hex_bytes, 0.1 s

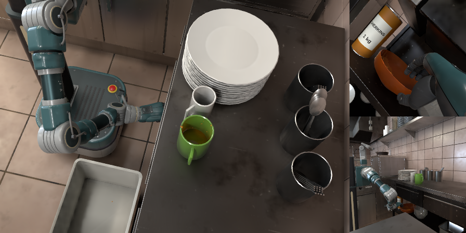R 80 1367 682, 60 80 2, 77 -59 23, 43, tips 15 18 124, 21 76 126, 4 76 125, -12 76 121, -27 78 109. Camera 1485, 7 89 45, 100 -8 0

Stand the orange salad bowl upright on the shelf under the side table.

81D76D7708008008004688007B680080084B80080083F80080084E8017FF83F7F4
